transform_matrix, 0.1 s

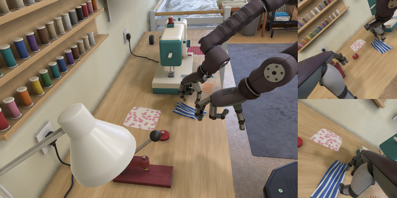R 708 -78 57, -1 0 -100, 92 -39 0, 24, tips 14 14 139, 15 71 141, 7 35 80, -9 32 70, -22 31 62. L 599 210 171, 8 -2 -100, -96 26 -9, 114, tips 15 24 137, 23 -109 140, 7 -108 140, -9 -32 70, -22 -31 62. Camera 677 841 674, 20 -81 -55, -98 -19 -8
right matrix: 0.392 0.920 -0.005 0.708 0.920 -0.392 0.000 -0.078 -0.002 -0.005 -1.000 0.057; gripper: 0.024; thumb: 0.014 0.014 0.139; index: 0.015 0.071 0.141; middle: 0.007 0.035 0.080; ring: -0.009 0.032 0.070; little: -0.022 0.031 0.062
left matrix: -0.258 -0.963 0.082 0.599 -0.966 0.257 -0.024 0.210 0.002 -0.085 -0.996 0.171; gripper: 0.114; thumb: 0.015 0.024 0.137; index: 0.023 -0.109 0.140; middle: 0.007 -0.108 0.140; ring: -0.009 -0.032 0.070; little: -0.022 -0.031 0.062

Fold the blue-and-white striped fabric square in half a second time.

right matrix: 0.392 0.920 -0.005 0.709 0.920 -0.392 0.000 -0.079 -0.002 -0.005 -1.000 0.047; thumb: 0.015 0.014 0.139; index: 0.015 0.070 0.141
left index: 0.024 -0.109 0.140; middle: 0.006 -0.109 0.140
